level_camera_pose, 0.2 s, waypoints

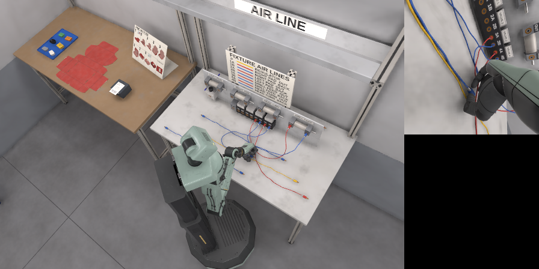R 58 1922 914, 42 88 -22, 42 3 91, 9, tips 22 36 129, 24 76 130, 8 52 90, -13 49 80. Base. Camera 1925, -13 86 50, 99 15 0
R514980478542588478542503591009t500500500i500500500m500500500r500500500 B500500500

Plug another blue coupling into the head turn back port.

R514981478542588478542503591010
